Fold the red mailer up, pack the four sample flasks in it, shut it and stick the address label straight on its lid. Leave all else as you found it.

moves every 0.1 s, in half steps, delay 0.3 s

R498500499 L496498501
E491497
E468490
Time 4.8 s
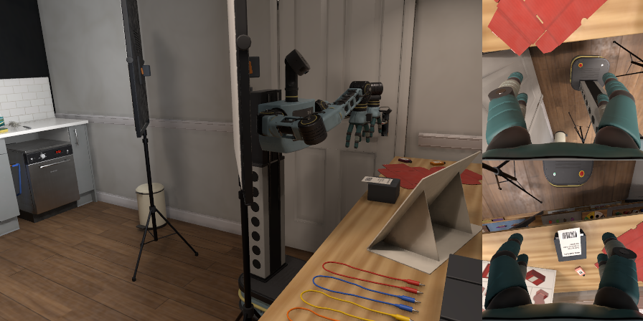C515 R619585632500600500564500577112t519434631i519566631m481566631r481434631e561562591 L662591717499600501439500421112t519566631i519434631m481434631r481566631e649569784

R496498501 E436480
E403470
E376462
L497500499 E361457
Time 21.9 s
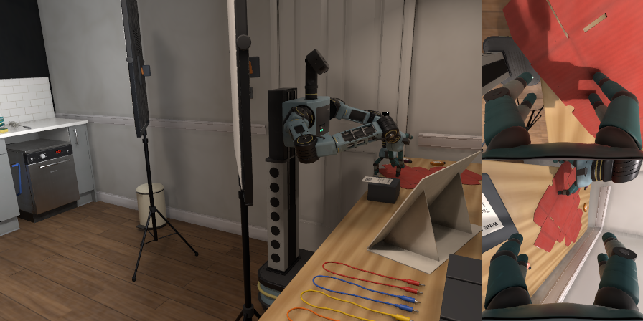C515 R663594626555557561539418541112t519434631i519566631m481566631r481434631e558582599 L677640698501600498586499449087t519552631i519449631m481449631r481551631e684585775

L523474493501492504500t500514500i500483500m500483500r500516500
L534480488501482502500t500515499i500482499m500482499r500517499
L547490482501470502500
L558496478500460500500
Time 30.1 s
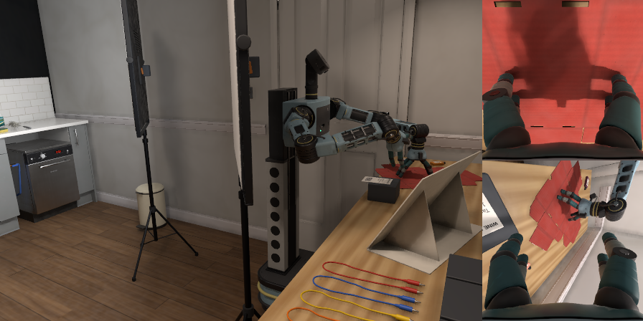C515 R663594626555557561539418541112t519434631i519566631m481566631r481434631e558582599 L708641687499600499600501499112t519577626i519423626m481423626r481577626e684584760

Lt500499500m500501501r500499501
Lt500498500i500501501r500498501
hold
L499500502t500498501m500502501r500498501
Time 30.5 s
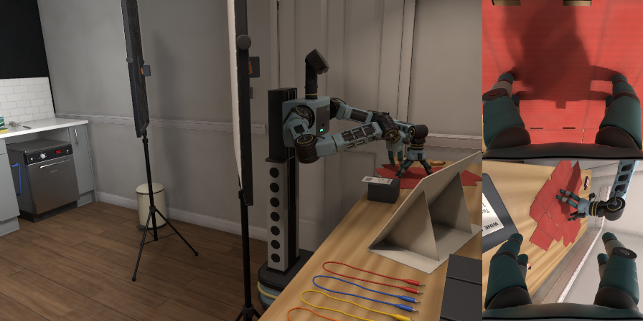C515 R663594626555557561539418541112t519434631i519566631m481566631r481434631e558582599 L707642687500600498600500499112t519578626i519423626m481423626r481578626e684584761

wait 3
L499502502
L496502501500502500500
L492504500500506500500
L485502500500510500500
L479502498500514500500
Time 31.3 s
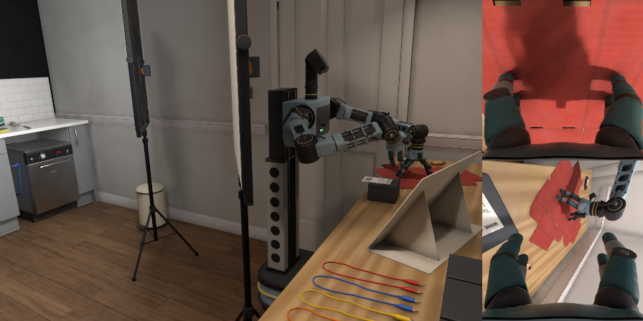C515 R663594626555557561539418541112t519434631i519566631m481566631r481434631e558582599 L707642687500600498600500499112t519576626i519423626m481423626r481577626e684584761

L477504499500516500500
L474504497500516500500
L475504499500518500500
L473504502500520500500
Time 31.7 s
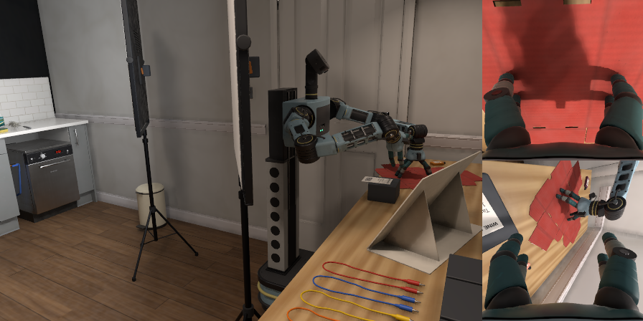C515 R663594626555557561539418541112t519434631i519566631m481566631r481434631e558582599 L705642686500600498600500494112t519576626i519423626m481424627r481577626e684584761

L474504504500522500500
L473504506500522500500
L475504508500522500500t500502499i500499499m500497498r500501499
L476502510500522500500t500503499m500496498
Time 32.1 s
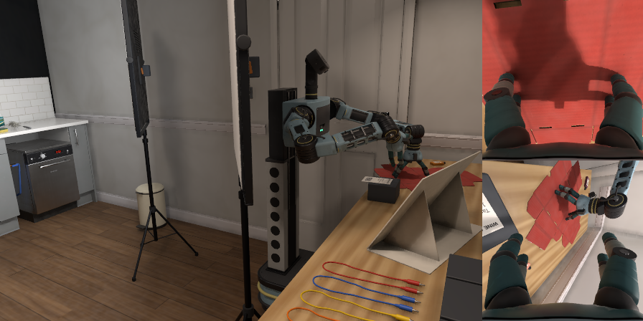C515 R663594626555557561539418541112t519434631i519566631m481566631r481434631e558582599 L702642686500600498599500485112t519576626i519423626m481424627r481577626e684585761

L476502510500522500500t500503499m500495497
L478502509500522500500i500499499
L478502509500522500500t500499502m500499500r500499502
L480502510500520500500t500496503i500501500m500502501r500498502
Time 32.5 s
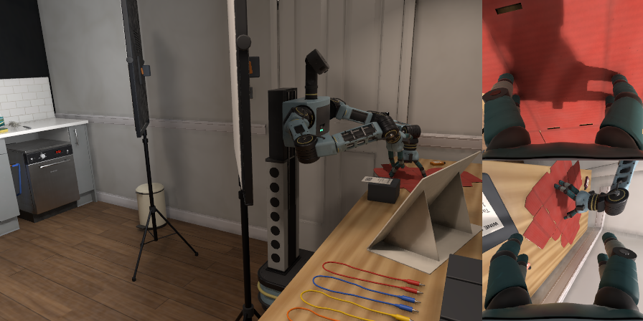C515 R663594626555557561539418541112t519434631i519566631m481566631r481434631e558582599 L698642686499600498596500473112t519578625i519423626m481422626r481578625e684585763

L482502510500518500500t500494504i500502502m500503502r500496503
L483502512500518500500t499493503i500503502
L485504511502516499500i500503503m500504502r500499500
L486504510502514499500i500503503m500504502r500503497
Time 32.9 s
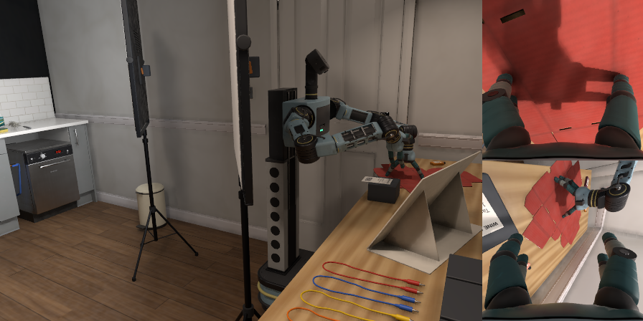C515 R663594626555556561539418541112t519434631i519566631m481566631r481434631e558582599 L695642688499600498592500462112t519579625i519422625m481420624r481579625e684585765

L490504509500510500500t500497502m500504502r500505496
L494506506i500503501m500504501r500503497
hold
L497506505500502500500
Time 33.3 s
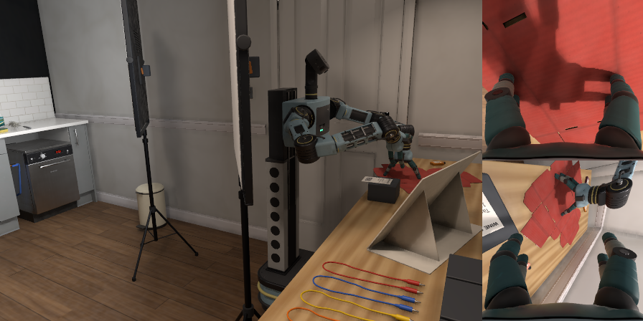C515 R663594626555556561539417541112t519434631i519566631m481566631r481434631e558582599 L692641689500600499588500453112t518575627i519423627m481423626r481578625e684585766

L499506504
hold
R500500506t500507500i500493500m500493500r500507500 L501504504t500498501i500499499m500499500r500498502
R497502526500502500500t500512500i500488500m500488500r500512500 L503494503t500499500i500499500r500499501
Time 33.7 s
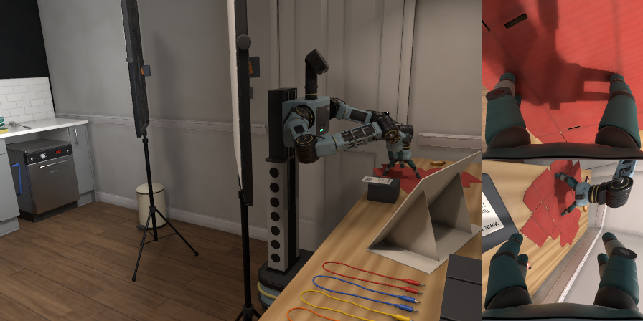C515 R663594626555556561539417541112t519434631i519566631m481566631r481434631e558582599 L691641689500600499588500452112t519576627i519424627m481425626r481581623e684585766

R494504548501504498500t500511500i500489500m500489500r500511500 L505486503t499500500i500500501r500501500
R492508569501506498500t500511500i500489500m500489500r500511500 L507480502t500501500i500501501m500501500r500501499
R488510583503508497500t500511500i500489500m500489500r500511500 L508478500500498500500t500499501i500503501m500501501r500499501
R486516592503510497500t500511500i500489500m500489500r500511500 L510482499500492500500t500494502i500506502m500505502r500492504
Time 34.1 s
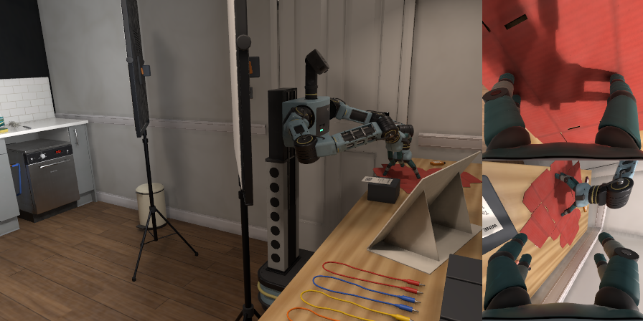C515 R663594628556556561540418540098t519443631i519558632m481558632r481442632e558582599 L692641689500600499588500452112t518575627i519423626m481424626r481580624e684585766

R486522598503510497500t500509500i500490500m500490500r500510500 L510490497500488500500t500492503i500507503m500506504r500489506
R486526605505510496500t500504500 L510494499500486500500t500494502i500506503m500507504r500489506
R485528609505510496500t500514499i500478498m500478498r500522498 L512496498500484500500t500496501i500505502m500505503r500492504
R484532613505510496500t500504500i500495500m500495500r500505500 L513496500500482500500
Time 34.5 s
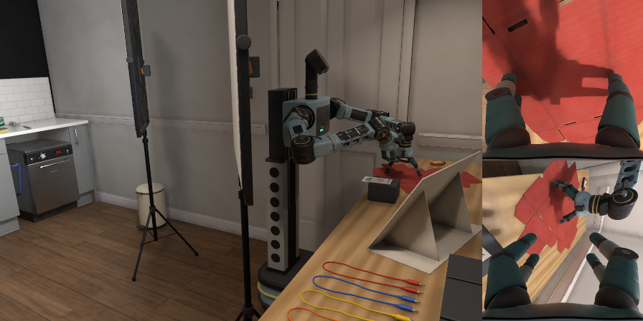C515 R662597643560555558540416537071t519457631i519544632m481544632r481456632e554583599 L694638689499600499589500454112t518571630i519428629m481428628r481575626e685583766

R486534617505512494500t500513498i500480497m500480497r500520497 L512496498500482500500m500502501
R486534619505512494500t500494500i500508500m500508500r500492500 L512498498500480500500r500498501
R486536619505512494500 L514498498500480500500i500501500
R485540622503514497500 L516498499499480498500
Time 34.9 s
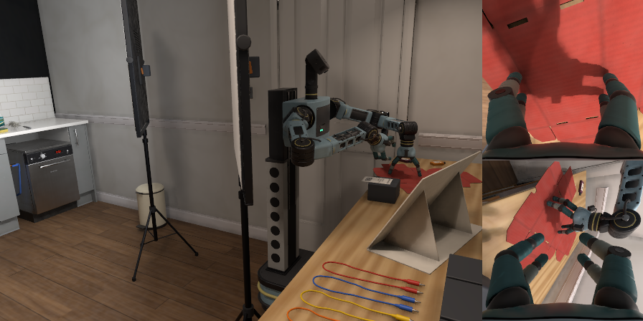C515 R660603662565552555541415532048t519466631i519531631m481531631r481469631e555586600 L696637689499600499593500463112t518567631i519433631m481433631r481568630e685583765

R481546623503516497500 L518498499499482498500
R479550623501518498500 L518498499500482500500
R480554619501520498500 L518498499498482501500
R486556611501520496500 L520498498500482500500
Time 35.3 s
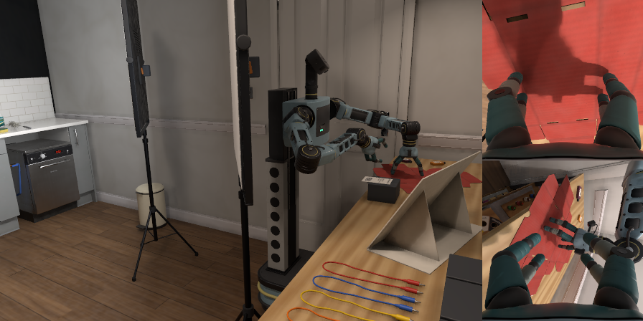C515 R658610682570550551541413527062t519460631i519539631m481539631r481461631e561597605 L699637688500600499597500474112t518567631i519434631m481433631r481566631e685583764

R494560602501520498500 L522498497499484498500
R502562589501518498500 L524500497500488500500
R511566578501516498500 L526502496500492500500
R519568563 L530506497
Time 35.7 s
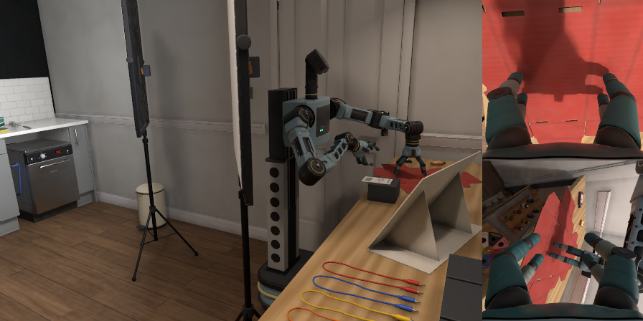C515 R656619700576548543542412522063t519460631i519539631m481539631r481460631e566615620 L703637688499600499599501484112t518567631i519434631m481433631r481566631e685583762

R523568549 L532508496499498498500
R526566536 L530510495
R522560525e510510526 L524508497
R513542515e509504514 L516504497
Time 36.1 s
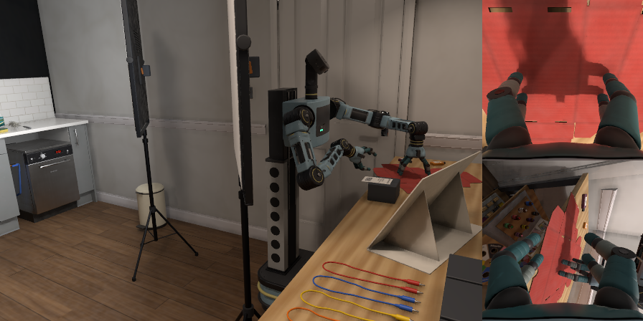C515 R660629712580546538542411518063t519460631i519540631m481540631r481460631e568624634 L708638687499600499599501488112t518567631i519434631m481433631r481566631e685583760

L506502500
L500500500
hold
hold
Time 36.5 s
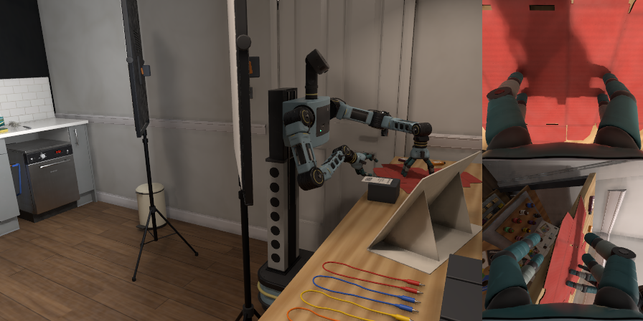C515 R663637715580546538542411518063t519460631i519540631m481540631r481460631e569625637 L711639686499600499599500488112t518567631i519434631m481433631r481566631e685583759

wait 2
R499500498 L498498499
R499500496
hold
L498498499
hold
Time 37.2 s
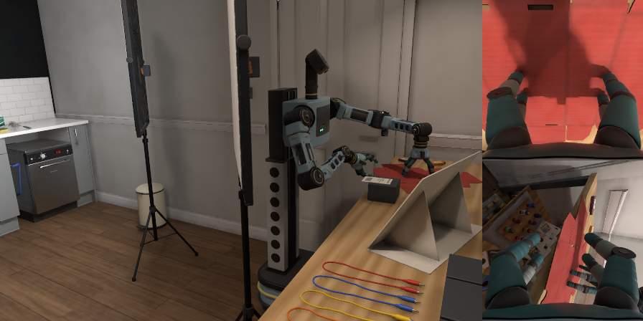C515 R663637715580547538543412518063t519460631i519540631m481540631r481460631e569625637 L711640686500600499599500488112t518567631i519434631m481433631r481566631e685583759

hold
R498500501
L498502501
L498506501
L498508501
L496508501
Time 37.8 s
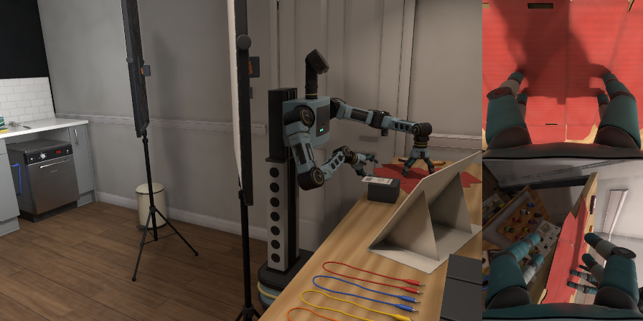C515 R663638715580547538543412518063t519460631i519540631m481540631r481460631e569625637 L711639686500600499599500488112t518567631i519434631m481433631r481566631e685583758

L496508501
L496510501t500499501m500501500
hold
hold
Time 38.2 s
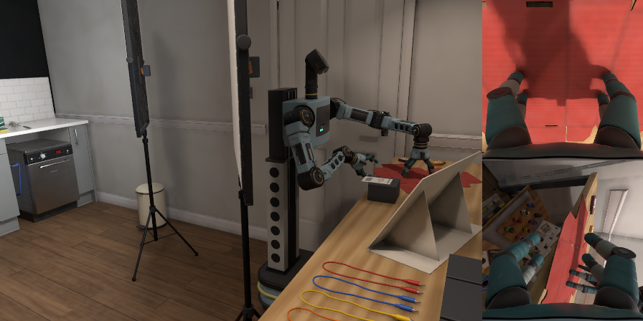C515 R663638715580547538543412518063t519460631i519540631m481540631r481460631e569625637 L711640686500600498599500488112t518567630i519434631m481433631r481567631e684583758

Lt501498501i500499501r500498501
hold
hold
R517498507
R535498512 Lt500498501
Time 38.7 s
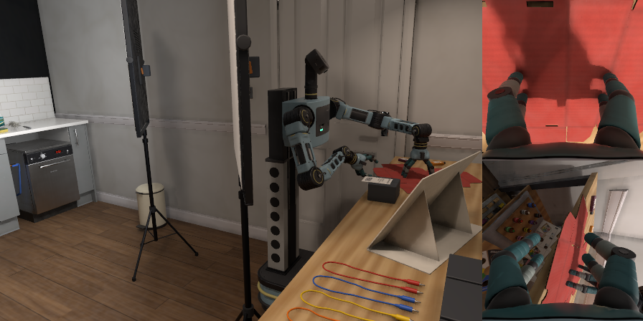C515 R663638715580547538543412518063t519460631i519540631m481540631r481460631e569625637 L711640686500600498599500488112t519567631i519434631m481434631r481567631e684583758

R545498511 Lr500498501
R543496504 Li500500499
R529490499 Lt500497501r500497501
R518484497
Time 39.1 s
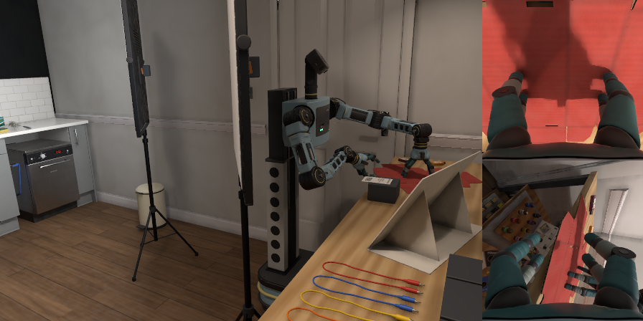C515 R666638716580547538543411518063t519460631i519540631m481540631r481460631e571625638 L711640686500600499599500488112t519567631i519434632m481434631r481567631e684583758

R508478498 Lm500501501
R501474498 Lm500502501
R501472498 Lt500497500
R501470498r500503500
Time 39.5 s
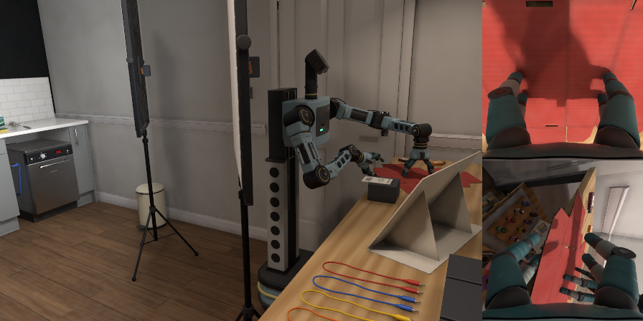C515 R671636716580547538543412518063t519460631i519540631m481540631r481459631e576624639 L711641686500600498599500488112t519566631i519434631m481433631r481566631e684583758

R506466498r500504500 Lr500497501
R508464500r500505500
R512464498r500507500
R516466497r500508500 Lt500499501m500503501
